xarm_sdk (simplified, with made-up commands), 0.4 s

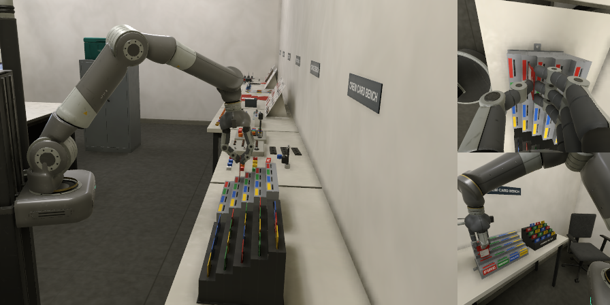R 679 121 164, 16 -6 -99, 93 -33 17, 0, tips 0 -12 175, 30 9 177, 0 9 177, -30 9 177. Base. Camera 248 -1273 567, 26 93 -26, 97 -26 2
arm.set_servo_cartesian([678.9, 120.6, 163.9, 170.3, 0.1, 70.2])
arm.set_gripper_position(0)
arm.move_thumb(0.0, -11.6, 175.0)
arm.move_index(30.3, 8.9, 177.2)
arm.move_middle(0.0, 8.9, 177.4)
arm.move_ring(-30.3, 9.0, 177.4)
base.move(0.0, 0.0, 0.0)

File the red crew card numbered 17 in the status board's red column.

arm.set_servo_cartesian([678.3, 120.3, 138.1, 167.3, 0.2, 70.4])
arm.move_thumb(0.0, -2.2, 170.7)
arm.move_index(30.3, 4.3, 175.5)
arm.move_middle(0.0, 4.5, 175.8)
arm.move_ring(-30.3, 4.5, 175.7)
